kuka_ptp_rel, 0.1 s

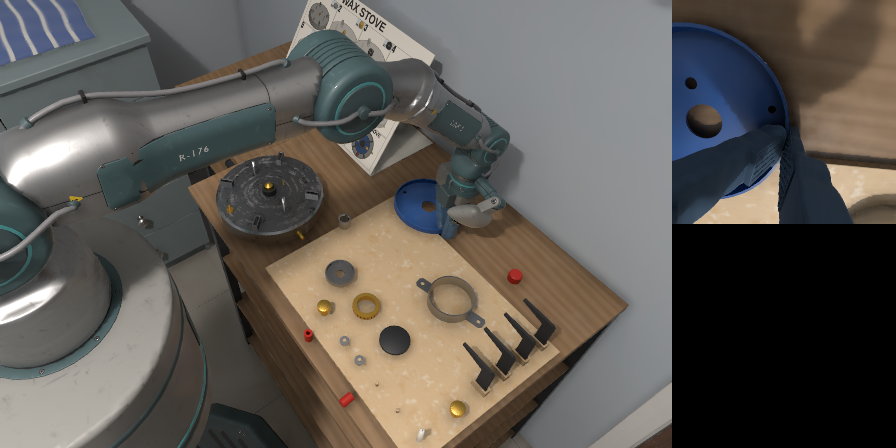R joints 11 88 46 0 51 -171, 703 -128 13, -9 1 -100, -33 -94 2, 1. Torso joints 394. Camera 70 -460 893, 43 45 -78, 72 -69 -1

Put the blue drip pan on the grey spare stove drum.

PTP_REL {A1 0.00, A2 -0.57, A3 0.75, A4 0.00, A5 -0.19, A6 -0.01}
GRIP(0.0)
